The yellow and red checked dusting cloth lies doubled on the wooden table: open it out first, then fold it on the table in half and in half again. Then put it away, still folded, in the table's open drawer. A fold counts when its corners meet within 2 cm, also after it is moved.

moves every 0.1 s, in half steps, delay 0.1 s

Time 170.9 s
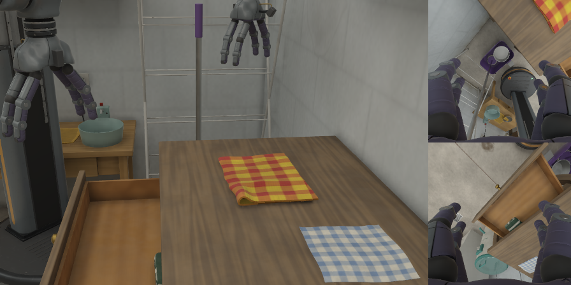C522 R415585474500600500562500579151t522413676i522587676m478587676r478413676e314511508 L526575605500600500438500421151t522588676i522412676m478412676r478588676e473508697

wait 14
Le508478505
Le513464506
Le512464504
Le511464502
Le509466503
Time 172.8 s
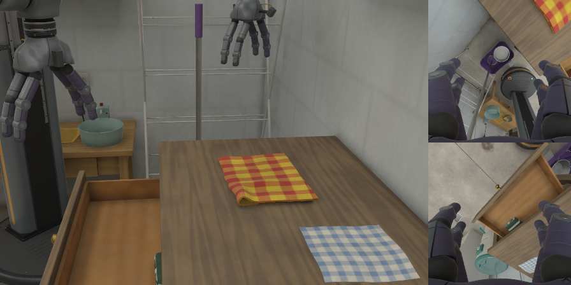C522 R415585473500600500562500579151t522413676i522587676m478587676r478413676e314512508 L526575605500600500438500421151t522588676i522412676m478412676r478588676e475502697

Le510466501
Le510462501
Le509464499
Le508466497
Le507470496
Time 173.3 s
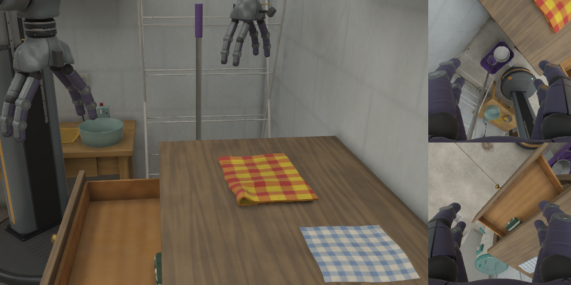C522 R415585473500600500562500579151t522413676i522587676m478587676r478413676e314512508 L526575605500600500438500421151t522588676i522412676m478412676r478588676e478492698

Le504470500
Le505468497
Le506466494
Le504466495
Le505468490
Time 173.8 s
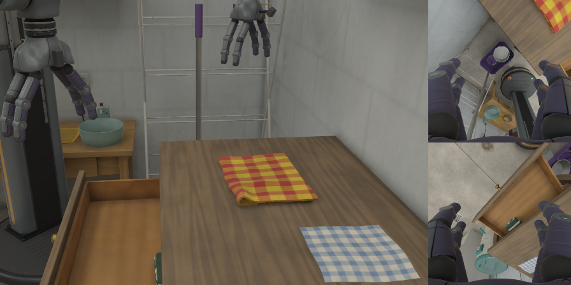C522 R415585473500600500562500579151t522413676i522587676m478587676r478413676e314512508 L526575605500600500438500421151t522588676i522412676m478412676r478588676e479483697

Le503468491
Le503468491
Le503468491
Re499498498 Le502466489
Le501466487
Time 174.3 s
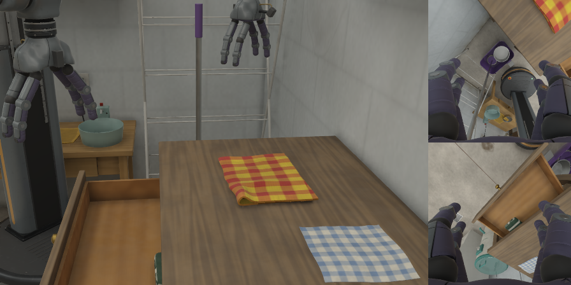C522 R415585474500600500562500579151t522413676i522587676m478587676r478413676e314511508 L526575605500600500438500421151t522588676i522412676m478412676r478588676e480475694

Re500504500 Le500466486
Le499462484
L498500501e499468484
Le499472487
hold
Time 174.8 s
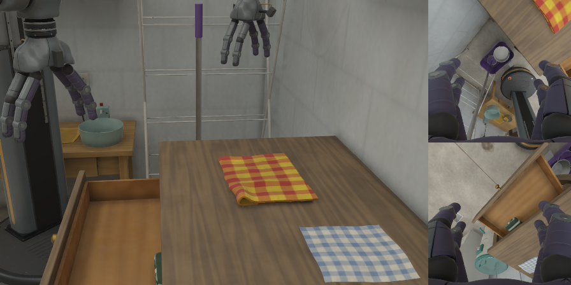C522 R415585473500600500562500579151t522413676i522587676m478587676r478413676e314511508 L526575605500600500438500421151t522588676i522412676m478412676r478588676e480465690

hold
L501500502
hold
hold
R508494509500494500500t500505500i500495500m500495500r500505500 L498500482497484499500t500495500i500505500m500505500r500495500e502514496
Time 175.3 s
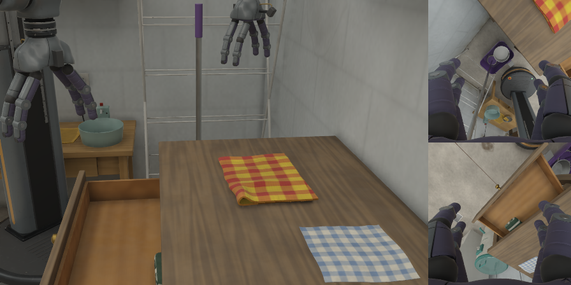C522 R415585474500600500562500579151t522413676i522587676m478587676r478413676e314511508 L526575605500600500438500421151t522588676i522412676m478412676r478588676e480463689

R517490520500490500500t500512500i500488500m500488500r500512500 L499500465496468500500t500488500i500512500m500512500r500488500e503526491
R521490525500488500500i500489500m500489500 L502500458496464500500t500489500i500512500m500512500r500488500e504524483
R521492522500488500500t500509500i500489500m500489500r500511500 L503500457494464499500t500491500i500511500m500511500r500489500e503514479
R521490522500488500500t500506500i500489500m500489500r500511500 L499502458493464500500t500494500i500511500m500511500r500489500
R520490523500488500500t500505500i500489500m500489500r500511500 L500500460493464500500t500495500i500511500m500511500r500489500
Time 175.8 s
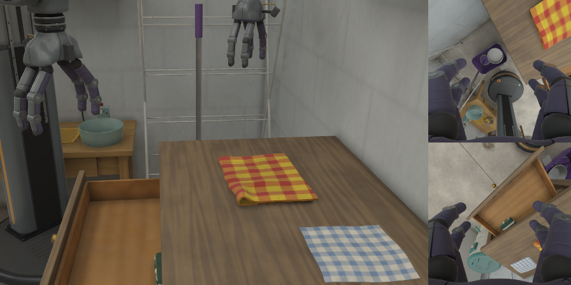C522 R419583478500600500555500584130t522425676i522574676m478574676r478426676e317512508 L526575596500600497461497408130t522575676i522426676m478426676r478574676e481468685

R519488521500488500500t500505500i500489500m500489500r500511500 L500498460494464502500t500495500i500511500m500511500r500489500
R519488521500488500500t500507500i500489500m500489500r500511500 L500500460494464502500t500493500i500511500m500511500r500489500
R520490523500488500500t500508500i500489500m500489500r500511500 L502502458494464502500t500492500i500511500m500511500r500489500
R522492524500488500500t500509500i500489500m500489500r500511500 L501500457494464502500t500491500i500511500m500511500r500489500
R521490522500488500500t500509500i500489500m500489500r500511500 L500500460494466502500t500491500i500512500m500512500r500488500
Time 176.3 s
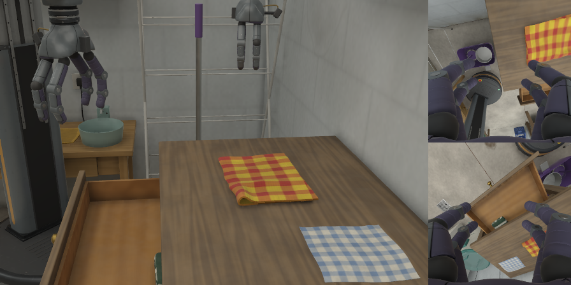C522 R424580484500600500545500590103t522435676i522557676m478557676r478443676e321512508 L526575584501600491495491401103t522565676i522443676m478443676r478557676e481470678

R519488521500488500500t500509500i500489500m500489500r500512500 L501500461492466503500t500491500i500512500m500512500r500488500
R520488523500488500500t500509500i500488500m500488500r500512500 L500500460492464503500t500491500i500512500m500512500r500488500
R521490525500488500500t500509500i500488500m500488500r500512500 L500500460493464504500t500491500i500512500m500512500r500488500
R520490523500488500500t500511500i500495500m500495500r500505500 L500500460493464504500t500489500i500505500m500505500r500495500
R520490520500490500500t500512500i500494500m500494500r500506500 L502500458493464504500t500488500i500505500m500505500r500495500
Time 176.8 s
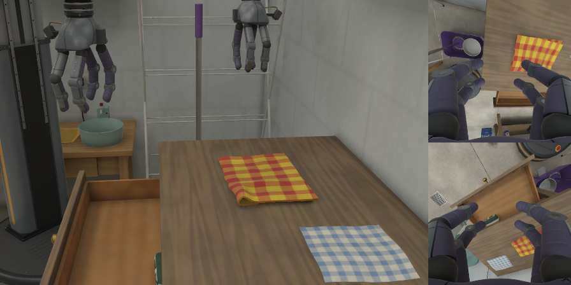C522 R430577491500600500534500594072t522450676i522540676m478540676r478460676e325512508 L527575573502599486529486405071t522550676i522460676m478460676r478540676e481472671

R521490522502490499500t500512500 L499500458493466504500t500488500i500503500m500503500r500497500
R520490523500488500500t500503499i500492498m500492498r500508498 L500500460493466504500t500497499i500508498m500508498r500492498
R518490524500488500500t500514496i500477493m500477493r500523493e508500502 L500500460493464504500t500487497i500524494m500524494r500476494e495502470
R520488523500488500500t500505499i500494499m500494499r500505499e518502502 L500500460493464504500t500496499i500505499m500505499r500495499e494502468
R521488522500488500500t500513498i500488497m500488497r500511497 L502500458492466505500t500486497i500513496m500513496r500487496e494506473
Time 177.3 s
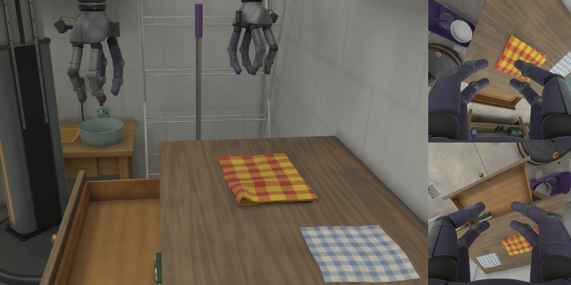C522 R436575497500600500523500597045t522464675i522528674m478528674r478472674e330512508 L527575561503598481560483422045t522536675i522472674m478472674r478528674e480473662

R521490522500488500500t500496502i500513503m500513503r500487503 L500502460493466507500t500503501i500487503m500487503r500513503
R520490523500488500500 L501502461493464507500
R520490523500488500500i500512503m500512503 L502500458493464507500t500507502
R519490521500488500500r500495501 L502498458493466507500
R520490523500488500500 L499500458493466507500
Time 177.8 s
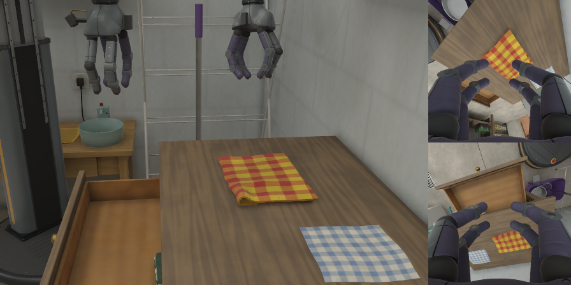C522 R441572503500600500512500599047t522467676i522533675m478533675r478467675e335512509 L527576549504597475584484448047t522533675i522468676m478468676r478532676e478476654

R521490522500488500500 L500500460491466508500
R521490522500488500500 L500500460492466510500
R520488523500488500500 L501502461494466509500
R519488521500488500500 L500502460494466509500
R519490521502488499500 L502500458492464510500
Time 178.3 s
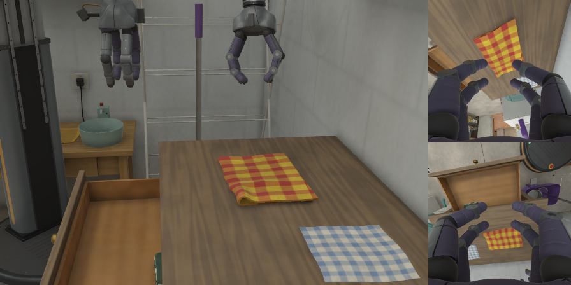C522 R447569509500600499500501600049t522466676i522534676m478534676r478466676e341512510 L527576538504595470597489480049t522534676i522466676m478466676r478534676e474480645

R520492523502488499500 L499500458492466510500
R520490523500488500500 L499500458492466510500
R519490521500490500500 L501500461492468510500
R513492513500494500500 L502500477494480506500
hold
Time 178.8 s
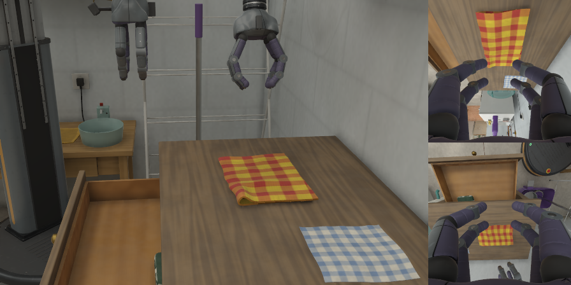C522 R452566515500600500489500599049t522466676i522534676m478534676r478466676e347511512 L528576526505594465599500513049t522534676i522466676m478466676r478534676e469486635

hold
hold
hold
hold
R500504500 L500502500
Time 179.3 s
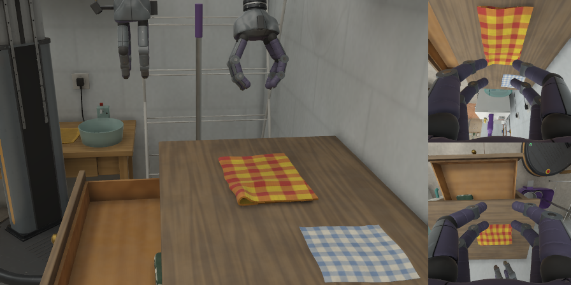C522 R453566516500600500488500599049t522466676i522534676m478534676r478466676e347511512 L528576525505593465599500516049t522534676i522466676m478466676r478534676e468487635

R498512501e501512502 L500510500e500506500
R498522501e500526500 L498522501e501520502
R500532500e500536500 L497534499e501534502
R502540499e500540500 L500544500e500542500
R500550500e501544502 L502552499e498548497
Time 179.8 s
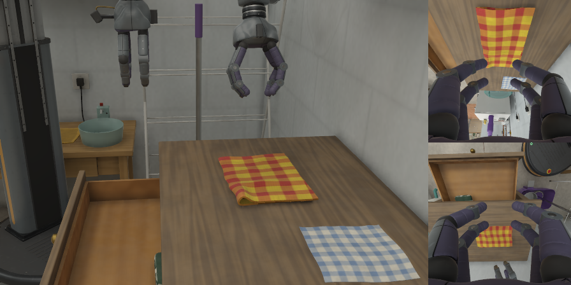C522 R453572516500600500488500599049t522466676i522534676m478534676r478466676e347516512 L528582525505593465599500516049t522534676i522466676m478466676r478534676e468491635

R500554500e501546502 L500552500e498550497
R500546500e500544500 L500544500e500544500
R500542500e500542500 L500542500e500542500
R498542501e500542500 L500542500e500542500
R498542501e500542500 L498542501e501542502
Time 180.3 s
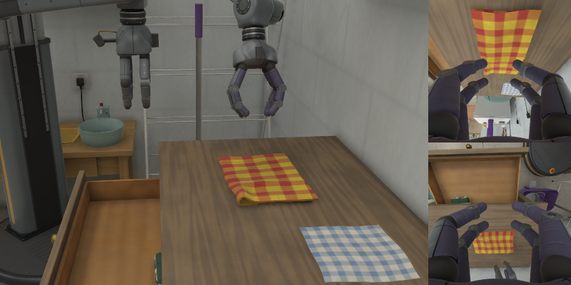C522 R453585516500600500488500599049t522466676i522534676m478534676r478466676e347528512 L528596525505593465599500516049t522534676i522466676m478466676r478534676e468504634

R500538500e500540500 L500536500e502538503
R500540500e501542502 L500540500e500542500
R500538500e501540502 L500538500e500540500
R500538500e500538500 L498538501e500538500
R500536500e502536499 L500536500e501536502
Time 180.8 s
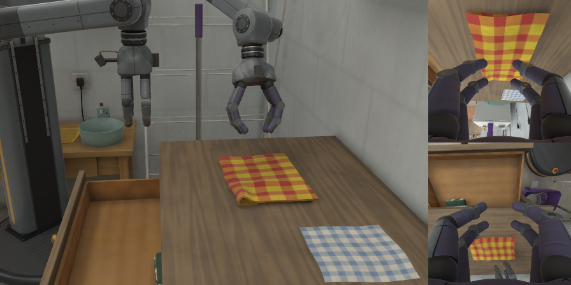C522 R453597516500600500488500599049t522466676i522534676m478534676r478466676e347540512 L528607525505593465599500516049t522534676i522466676m478466676r478534676e468515634

R500538500e500540500 L500538500e501540502
R500538500e500542500 L500538500e500540500
R498540501e500540500 L500540500e500540500
R500538500e500538500 L500538500e501538502
R500530500e502536499 L500530500e502532503
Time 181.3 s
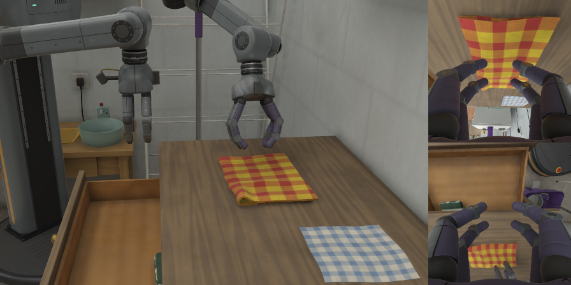C522 R453608516500600500488500599049t522466676i522534676m478534676r478466676e347551512 L528618525505593465599500516049t522534676i522466676m478466676r478534676e468526634

R501518502e502528499 L500518500e504522502
hold
R498500501
hold
hold
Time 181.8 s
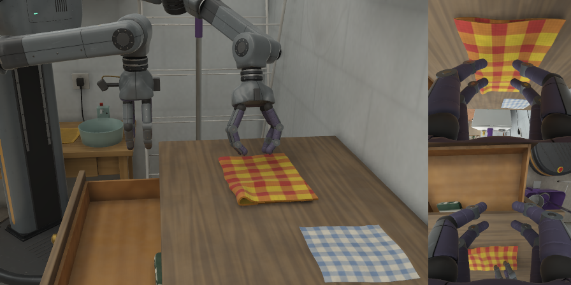C522 R453611516500600500488500599049t522466676i522534676m478534676r478466676e347557512 L528621525505593465599500516049t522534676i522466676m478466676r478534676e468531635

L500502500
L500504500
L500518500
L500532500
L500538500
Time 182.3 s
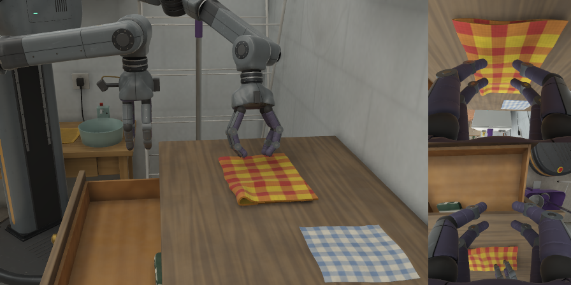C522 R453611516500600500488500599049t522466676i522534676m478534676r478466676e347557512 L528624525505593465599500516049t522534676i522466676m478466676r478534676e468532634

L502534499
L500528500
L500518500
L498510501
hold
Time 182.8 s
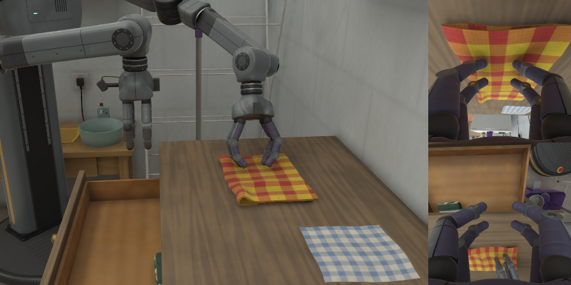C522 R453611516500600500488500599049t522466676i522534676m478534676r478466676e347557512 L528630525505593465599500516049t522534676i522466676m478466676r478534676e465539631

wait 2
Li500499501
Lt500500501
L497510507503502501500
L491510523511502502500
L483512540521504503500
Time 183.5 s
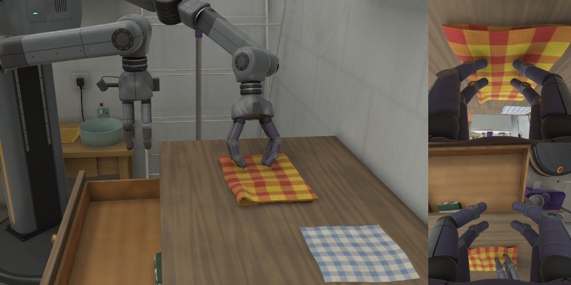C522 R453611516500600500488500599049t522466676i522534676m478534676r478466676e347557512 L528630525505594465599500515049t522534676i522467676m478466676r478534676e465539631

L476514551528510503500i500498501
L470514553533516503500
L470514546533518503500i500497501
L476514540530524502500t501499500
L478514536523530502500
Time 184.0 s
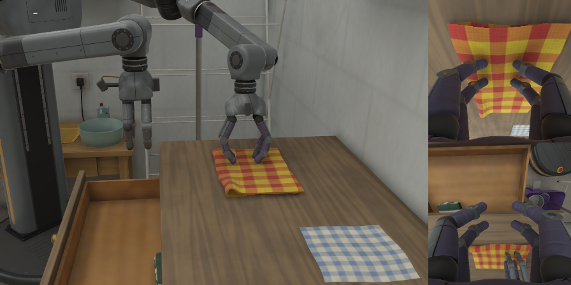C522 R453611516500600500488500599049t522466676i522534676m478534676r478466676e347557512 L522631537501599489600499505048t522534676i522467676m478466676r478534676e464535629

L481512534514534500500i500497501
L486510530507538500500t501500499i500497501
L493510526503538501500
L494510520501538502500
L496510517501540502500m500498501r500499500
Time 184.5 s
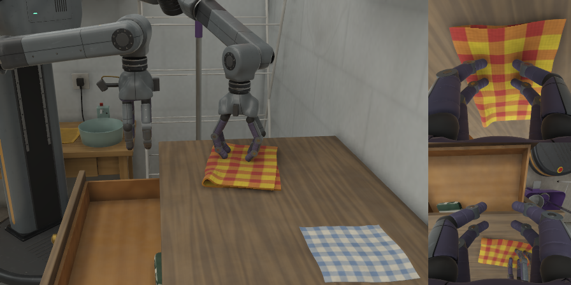C522 R453611516500600500488500599049t522466676i522534676m478534676r478466676e347557512 L518632545501600499596499473049t523534675i522466676m478467675r478535676e467531632

L495510515503540501500t499500500
L495510515503540501500
L495510515501540502500t499501501
L495510515500540500500i500498500m500497501
L493510514500540500500r500498500
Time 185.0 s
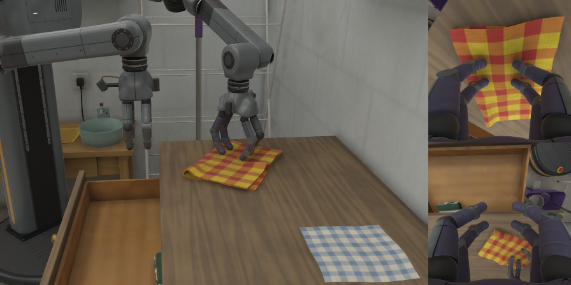C522 R453611516500600500488500599049t522466676i522534676m478534676r478466676e347557512 L517632548500600500582500443049t522533675i522465676m478467676r478535676e469529636

L491510515502540499500
L491510515503540501500m500496501
L488510518501540502500
L485510517501540502500i500499500
L484510520502540499500m500495501
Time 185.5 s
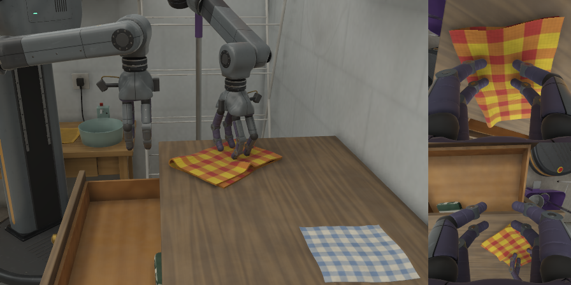C522 R453611516500600500488500599049t522466676i522534676m478534676r478466676e347557512 L515632551500600499553500415050t522534676i522465676m478467676r478534676e472526640

L481510519500540500500
L479510523501540502500
L475510523503540501500
L471510526503538501500i500498501m500495501
L467510526501536502500
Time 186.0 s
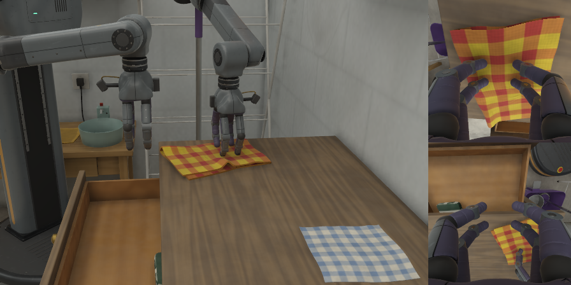C522 R453611516500600500488500599049t522466676i522534676m478534676r478466676e347557512 L510632556501600499519499402049t522534676i522466675m478467676r478534676e475523647

L472510523501528502500
Li500499501m500495501r500499501
hold
hold
R501502523 L496506505
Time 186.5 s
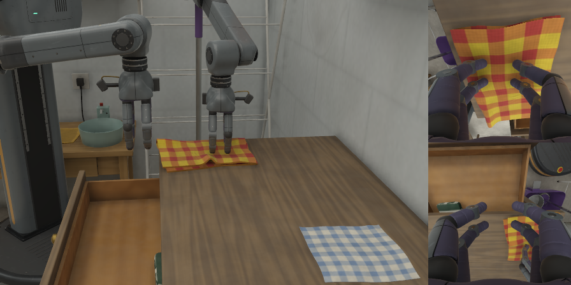C522 R453611516500600500488500599049t522466676i522534676m478534676r478466676e347557512 L505632559500600499501499400049t522534676i522466676m478466676r478533676e477521651

R504502550 L496500505
R508504568 L498494504m500496501
R514508574 L499486503500502500500m500498501
R525516579499498503500 L498478501r500500499
R537520579 L503474498500500500500i500501500m500503500
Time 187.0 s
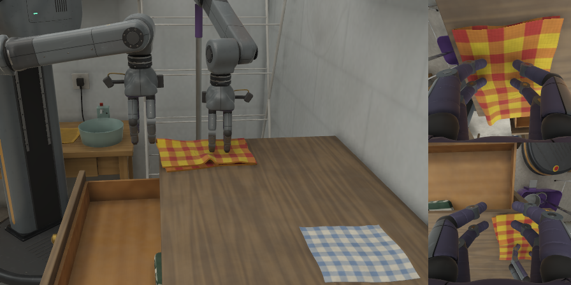C522 R455612529500600500488500599049t522466676i522534676m478534676r478466676e350559514 L505630560500600500500500400050t522534676i522465677m478462677r478533677e477519652

R551528560 L524476482500494500500i500501499m500504499r500501499
R561534535 L545480463500488500500r500501500
R555534512 L550488456501486502500
R545528500 L548494457500488500500
R533520493501500497500 L539494465499490498500
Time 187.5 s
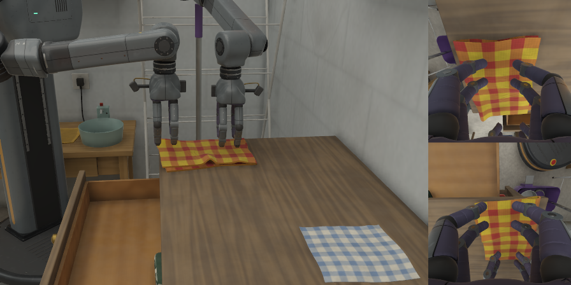C522 R468620543498600500487500599049t522466676i522534676m478534676r478466676e365561523 L513625553499600500507500400049t522534676i522466676m478465676r478534676e474522645

R526514495 L529494474501492497500
R515508497 L516496485
hold
hold
hold
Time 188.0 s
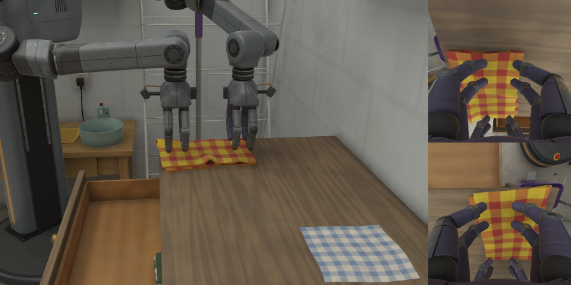C522 R474624542499600500487500599049t522466676i522534676m478534676r478466676e369560526 L520624547500600501513501401049t522534676i522466676m478465676r478534676e469527636

R501508483500498500500 L495508489500496500500
R504520469500496500500 L491518475500494500500
R505528471500496500500 L491528475
R502532482 L495532484500498500500
R501528494 L500528496
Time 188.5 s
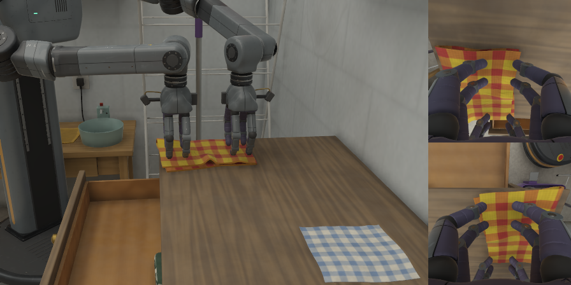C522 R475627537499600500485500599049t522466676i522534676m478534676r478466676e370560526 L518627544500600501515501401049t522534676i522466676m478465676r478534676e466531631

R499520503 L501522502
R498510501
L500504500
hold
R500504500
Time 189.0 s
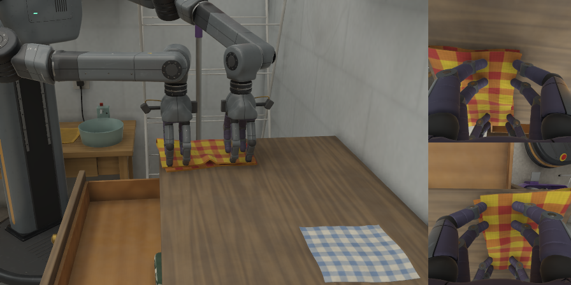C522 R475632536499600500485500599049t522466676i522534676m478534676r478466676e369561527 L518631543500600500516500401049t522534676i522466676m478466676r478534676e463535628

hold
Rt500505500i500495500m500495500r500504500 Lt500495500i500504501m500505500r500495500
hold
Rt500505500i500495500m500495500r500504500 Lt500494500i500505500m500505500
Rt500505500i500495500m500495500r500504500 Lt500494500i500506500m500505500r500495500
Rt500505500i500495500m500495500r500504500 Lt500494500i500506500m500505500r500495500
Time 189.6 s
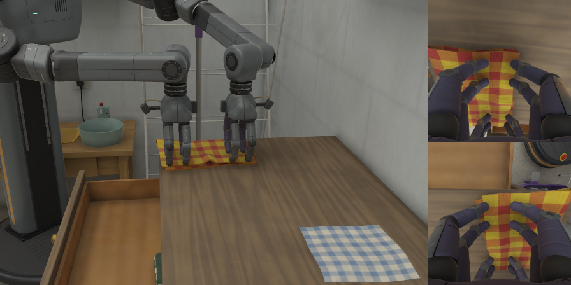C522 R475632536499600500485500599040t522471676i522530676m478530676r478469676e369562527 L518632543500600500516500401041t522530676i522469676m478469676r478530676e463535628

Rt500505500i500495500m500495500r500504500 Lt500494500i500506500m500505500r500495500
Rt500505500i500494500m500494500r500504500 Lt500494500i500506500m500505500r500495500
Rt500506500m500494500r500505500 L500504500t500494500i500507500m500506500r500495500
Ri500494499m500494499 Lt500494500m500506500r500494500
Rt500506499i500494499m500493499r500505500 Lt500494499i500507499m500506499
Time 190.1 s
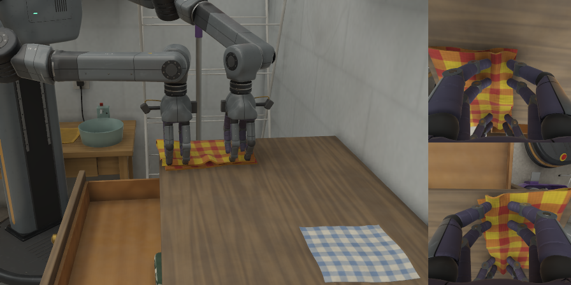C522 R475632536500600500485500599030t522476676i522525676m478525677r478473676e369562527 L518631543500600500516500401027t522521677i522475677m478474677r478525676e463535628

Rt500507499i500494499m500494499r500505500 L500504500t500494499i500508499m500507499r500494499
Ri500495500m500495500r500505500 Lt500494499m500507499r500494499
Rt500505500i500495500m500495500r500506500 Lt500495500i500507500r500494500
Rt500505500i500495500m500495500r500506500 Lt500495500i500506500m500506500r500495500
Rt500506500i500494500m500494500r500507500 Lt500495500i500507499r500495500
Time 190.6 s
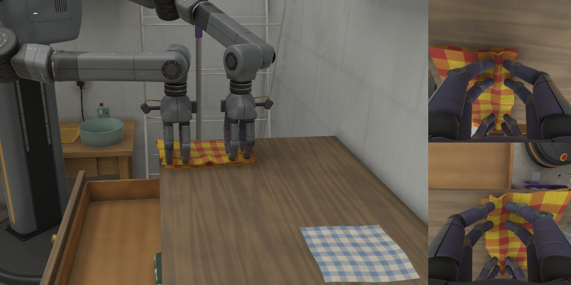C522 R475632536500600500485500599018t522483676i522519676m478518676r478477677e369562527 L518631543500600501516501401013t522514676i522482677m478480676r478518676e463535628

Rt500507499i500494499m500494499r500507499 Lt500496499i500503499m500506500r500494500
Rt500502499i500493499m500494499r500508499 Lt500499499m500506500r500494500
Ri500493499m500494500r500507499 Lm500507499r500494499
Rt500500499i500498499m500495500r500507499 Lm500503499r500492499
Rm500495500r500507500 Lm500504498r500496498
